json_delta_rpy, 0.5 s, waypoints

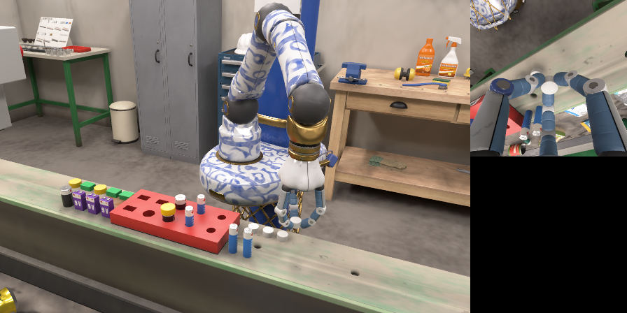R 391 383 57, -1 -1 -100, 72 69 -1, 17, tips 0 -14 146, 14 9 146, -16 9 146. Base. Camera 1004 664 492, -74 -54 -40, -59 80 2

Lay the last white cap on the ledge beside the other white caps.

{"arm": {"position": {"x": -5.3, "y": 6.8, "z": -43.4}, "rotation": {"roll": 0.3, "pitch": 0.0, "yaw": 0.0}, "grip": 0.01, "thumb": {"thumb_x": 0.0, "thumb_y": 12.0, "thumb_z": -6.0}, "index": {"index_x": -16.1, "index_y": -7.3, "index_z": -8.2}, "middle": {"middle_x": 18.0, "middle_y": -10.0, "middle_z": -10.0}}, "base": {"forward": 0.0, "left": 0.1, "turn_left": 0.0}}
